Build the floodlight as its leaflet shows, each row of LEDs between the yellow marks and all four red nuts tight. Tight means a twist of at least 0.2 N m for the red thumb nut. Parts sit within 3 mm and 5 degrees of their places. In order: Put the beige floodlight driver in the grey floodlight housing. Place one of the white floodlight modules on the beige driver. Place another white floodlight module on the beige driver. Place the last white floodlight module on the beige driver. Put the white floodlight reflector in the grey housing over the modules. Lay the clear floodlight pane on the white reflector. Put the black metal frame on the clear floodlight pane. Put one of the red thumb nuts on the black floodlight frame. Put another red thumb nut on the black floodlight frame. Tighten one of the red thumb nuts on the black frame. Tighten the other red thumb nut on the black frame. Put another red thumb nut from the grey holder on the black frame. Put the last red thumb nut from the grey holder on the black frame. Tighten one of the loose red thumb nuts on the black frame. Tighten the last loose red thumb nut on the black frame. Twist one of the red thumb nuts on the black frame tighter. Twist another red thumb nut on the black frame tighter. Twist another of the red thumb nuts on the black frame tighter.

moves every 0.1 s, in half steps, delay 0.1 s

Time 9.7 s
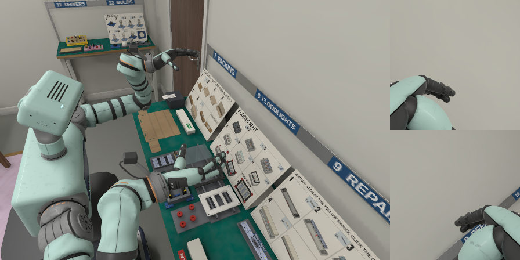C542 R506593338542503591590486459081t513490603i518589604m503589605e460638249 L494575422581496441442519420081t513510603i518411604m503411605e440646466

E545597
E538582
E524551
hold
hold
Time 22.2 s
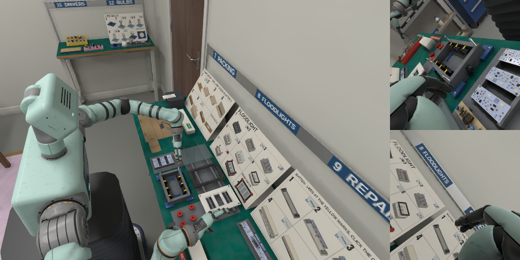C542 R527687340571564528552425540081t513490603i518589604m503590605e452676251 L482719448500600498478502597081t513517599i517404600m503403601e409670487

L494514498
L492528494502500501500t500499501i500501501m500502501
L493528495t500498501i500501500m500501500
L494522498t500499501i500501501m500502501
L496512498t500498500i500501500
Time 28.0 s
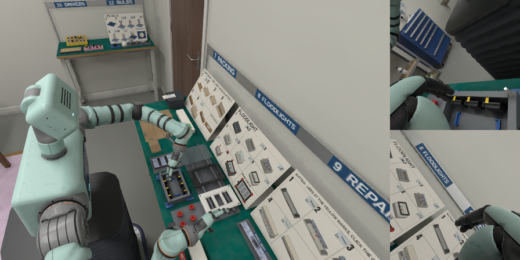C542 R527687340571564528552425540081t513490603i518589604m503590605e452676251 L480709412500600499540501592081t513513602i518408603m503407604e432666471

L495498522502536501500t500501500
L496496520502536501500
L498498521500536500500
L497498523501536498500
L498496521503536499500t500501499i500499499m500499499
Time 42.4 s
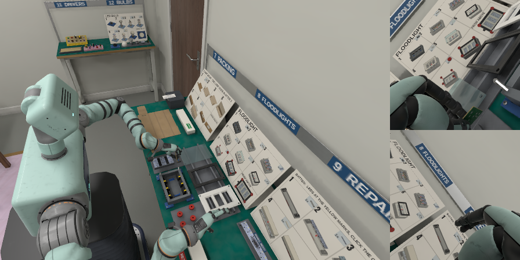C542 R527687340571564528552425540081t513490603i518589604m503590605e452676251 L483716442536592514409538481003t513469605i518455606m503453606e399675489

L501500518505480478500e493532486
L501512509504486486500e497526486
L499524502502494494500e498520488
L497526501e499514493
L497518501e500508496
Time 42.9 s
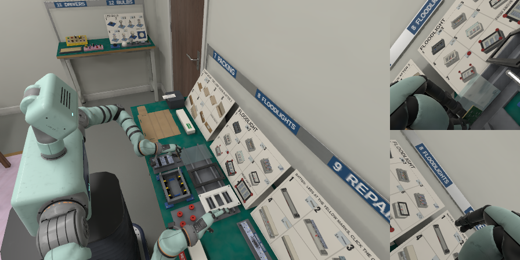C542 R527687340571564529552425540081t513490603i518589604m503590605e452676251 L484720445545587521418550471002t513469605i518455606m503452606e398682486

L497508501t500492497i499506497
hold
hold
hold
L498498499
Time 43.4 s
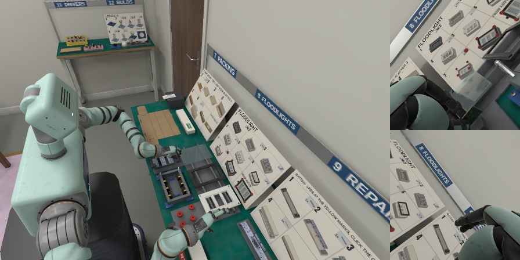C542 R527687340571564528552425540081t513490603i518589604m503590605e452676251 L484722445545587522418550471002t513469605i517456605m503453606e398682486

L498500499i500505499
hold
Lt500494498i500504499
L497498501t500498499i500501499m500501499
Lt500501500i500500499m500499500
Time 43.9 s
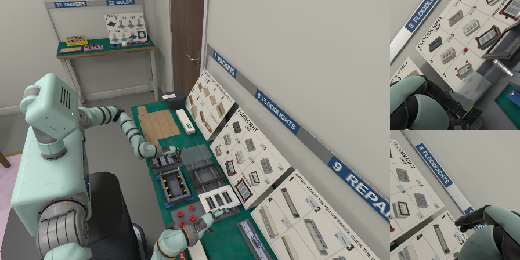C542 R527687340571564528552425540081t513490603i518589604m503590605e452676251 L484722445545587522418550471003t513469605i518455606m503453605e397682486

Lt500501500i500498499m500498500
Lt500502500i499498500m500498500
Lt500502500i500497500m500497500
Lt500503500i500497500m500497500
Lt500502500i500496500
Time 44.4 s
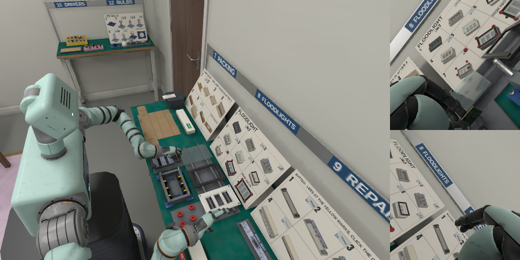C542 R527687340571564528552425540081t513490603i518589604m503590605e452676251 L484723445545587522418550471009t512472605i518452605m503449605e397682486

Li500496500
hold
Lt500502500i500497500m500498500
hold
L498496499t500501500
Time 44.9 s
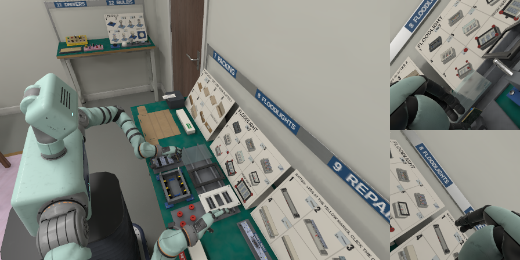C542 R527687340571564528552425540081t513490603i518589604m503590605e452676251 L484723445545587522418550471015t512474605i518448605m503447605e397682486

hold
Lt500501500i500498500m500499500
hold
L496496498t500502500i500498500m500498500
L496494498
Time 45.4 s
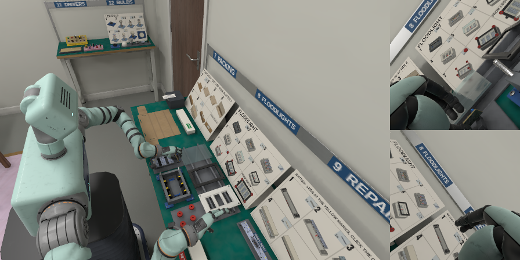C542 R527687340571564528552425540081t513490603i518589604m503590605e452676251 L483722445545587522418550471018t512476605i518445605m503445606e397682486

L496492500i500499500
L494492500t501501500i500499500
L494494498
L494494498
L494492500
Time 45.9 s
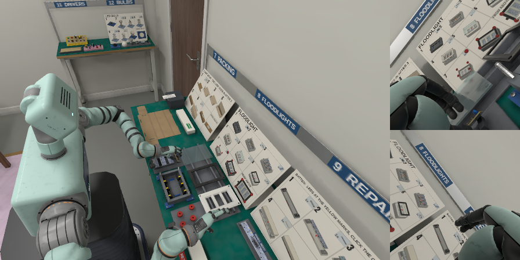C542 R527687340571564528552425540081t513490603i518589604m503590605e452676251 L482721444545587521418550471021t513477605i518444605m503444606e397682486

L494492500
L494490498
L496480498496508509500
L497472501494516519500t500502500i500498500m500498500
L497474503495522522500t500503500i500497500m500497500
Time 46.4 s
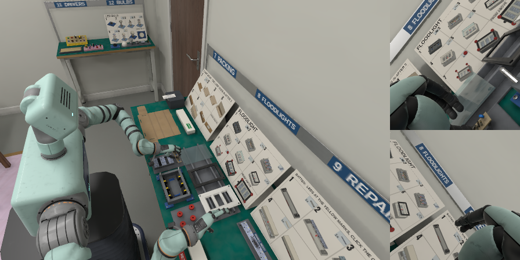C542 R527687340571564529552425540081t513490603i518589604m503590605e452676251 L482717444540590517413543475021t513477605i518444605m503444606e397677489

L497480503498528521500t500502500i500498500m500498500
L497488507499532517500t500506500i500494500m500494500e498432525
L497494507500534515500t500502500i500498500m500498500
L497498507500534515500t500507500i500494500m500493500
L496498509500534515500t500502500i500499500m500499500
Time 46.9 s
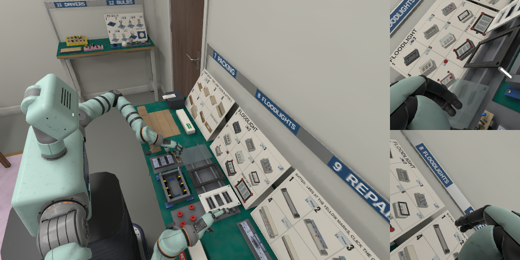C542 R527687340571564528552425540081t513490603i518589604m503590605e452676251 L481716445528596507404527503031t513482605i518439605m503439606e396660495

L497498507500536515500t500507500i500494500m500494500
L497500507500536515500t500501500i500499500m500499500
L497500507501534513500t500506500i500494500m500494500
L499498508501534513500t500501500i500499500m500499500
L497498507502534516500t500507500i500493500m501494500
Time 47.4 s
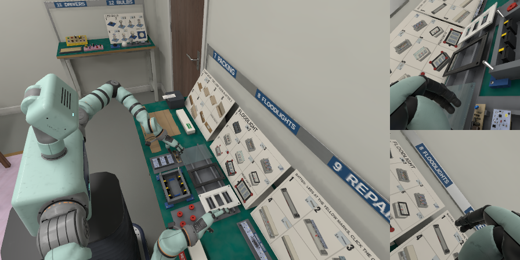C542 R527687340571564528552425540081t513490603i518589604m503590605e452676251 L480716447516599501408514536043t513488605i518433605m503433606e398647496

L498498506502536516500t500502500i500499500m501499500
L498498506500536515500t500507500i500494500m500494500
L499498508503534514500t500502500i500498500m500498500
L500498506504534512500t500507500i500493500m500493500
L497500503500536511500t500502500i500497500m500497500
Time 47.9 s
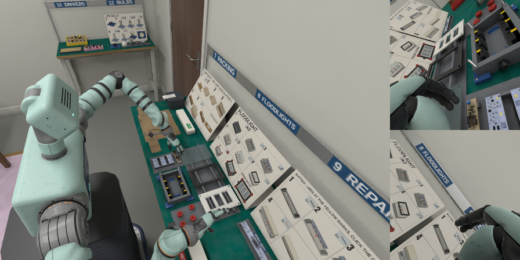C542 R527687340571564528552425540081t513490603i518589604m503590605e452676251 L480716449504600501421502562053t513493605i518428605m503428606e405635493

L496500500500538506500t500507500i500493500m500492500
L496500498499538502500t500504500i500497500m500497500
L498502499498538499500t500509500i500492500m500492500
L498502499498538499500t500504500i500496500m500497500
L498502499498538499500t500507499i500492499m500492499
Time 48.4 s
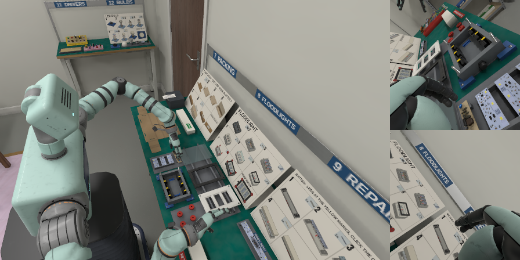C542 R527687340571564528552425540081t513490603i518589604m503590605e452676251 L480718449500600499452501588073t512504605i518418606m504419606e408645493

L498502499500536500500i500496499m500495499
L498502499500532500500t500508498i500492498m500491499e522512490
L498502499498526499500t500512495i500489495m500488496
L498498499500514500500
hold
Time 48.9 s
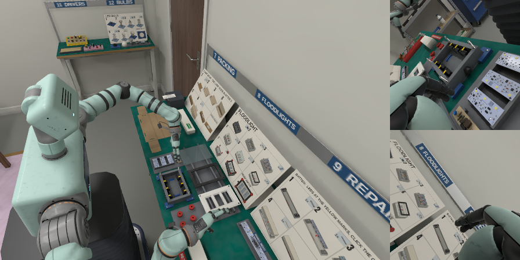C542 R527687340571564528552425540081t513490603i518589604m503590605e452676251 L480718449500600498477502597081t513515601i518406602m503406603e412648491

hold
hold
L499518502501494498500
L503536503501490498500t500504498i500501501m500501501
L502534501t500500499
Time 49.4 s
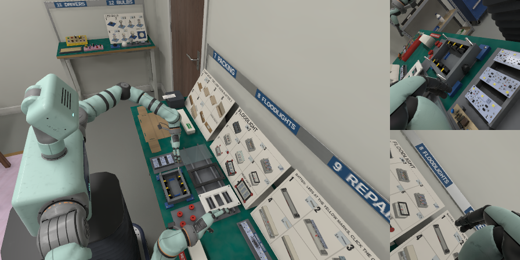C542 R527687340571564528552425540081t513490603i518589604m503590605e452676251 L480723449500600499473501596081t513518600i518404600m503403601e412651490

L500524500t500499500i500502501m500502501
L498510499498498499500t500497501i500503501
Lt500499500i500501500
Lt500499500i500501500
Lt500499501i500501501m500502502
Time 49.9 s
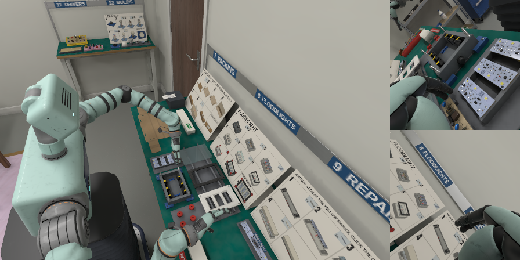C542 R527687340571564528552425540081t513490603i518589604m503590605e452676251 L480726449501600498472502596081t513516599i518406601m503405602e412653490

Lt500494504i500506504m500505503
L498498499t500491505i500508504
Lt500495503i500505503m500506502
Lt500494502i500503501m500505500
Lt500497501i500499500m500502501
Lm500502500
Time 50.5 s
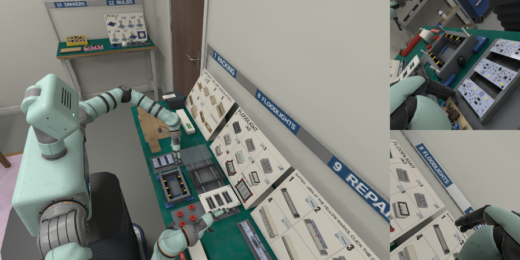C542 R527687340571564528552425540081t513490603i518589604m503590605e452676251 L480726449501600498472502596081t512512603i518414605m503410605e412653490

L497498501
hold
hold
L498496499
L498490499
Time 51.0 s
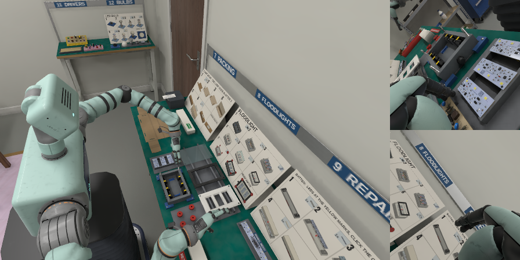C542 R527687340571564528552425540081t513490603i518589604m503590605e452676251 L480726449501600498472502596081t512511603i518412605m503409605e412653490

L498484499
hold
L498494499
hold
hold
L498464499
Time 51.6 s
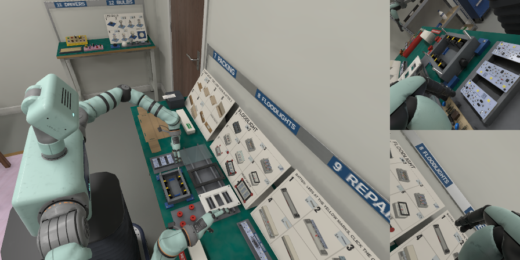C542 R527687340571564528552425540081t513490603i518589604m503590605e452676251 L480725449501600498472502596081t513511603i518412605m503409605e412652490

L498436495e498458504
L498440473e504460500
L499456445502502501500
L500474422502504501500
L499490409
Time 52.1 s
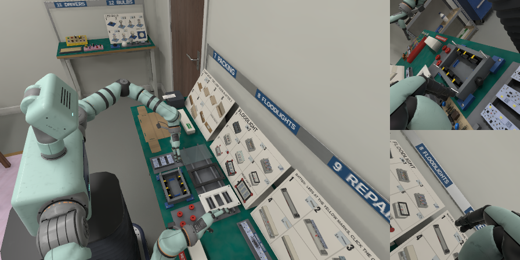C542 R527687340571564528552425540081t513490603i518589604m503590605e452676251 L480712438501600499473501596081t513511603i518412605m503409605e414644489

L499496404500504500500
L499496404500504500500e550490469
L499496404500504500500
L498498406500504500500
L499510415
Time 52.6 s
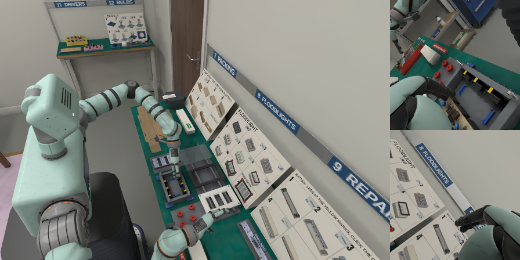C542 R527687340571564528552425540081t513490603i518589604m503590605e452676251 L481712412500600500476500597081t513511603i518412605m503409605e427641480

L500524428501502498500
L499542461
L498550488e513532484
L496532500
hold
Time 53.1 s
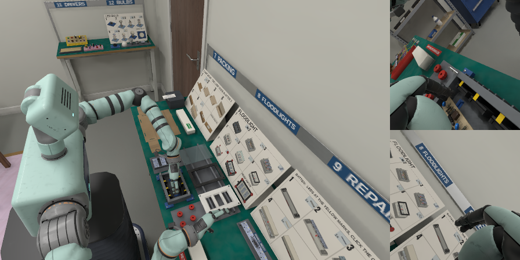C542 R527687340571564528552425540081t513490603i518589604m503590605e452676251 L481722402500600501477499597081t513511603i518412605m503409605e434646474

L497498501
hold
L498498499
L497504501
L495512502499500502500
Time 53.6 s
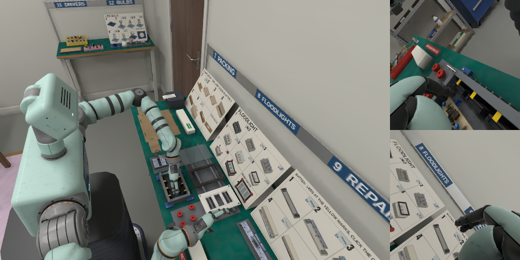C542 R527687340571564529552425540081t513490603i518589604m503590605e452676251 L481723402500600500477500597081t513511603i518412605m503409605e434647474

L496512500
L497508501
L497504501
Lt500499501
Lt500499500m500501500
